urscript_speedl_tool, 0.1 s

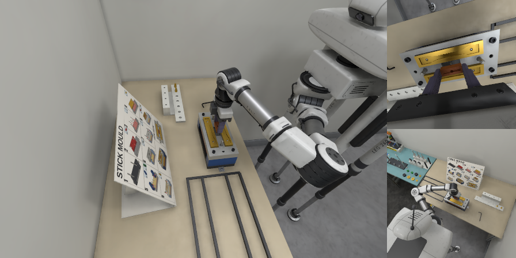R 134 568 542, 0 100 1, 16 1 -99, 49. Base. Camera 1564, 4 74 67, 100 -5 0

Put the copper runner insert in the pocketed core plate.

speedl(in_tool([0.000, -0.003, 0.010, 0.00, 0.00, 0.00]), a=5)
rq_move(164)
set_base([0.000, 0.000, 0.00])
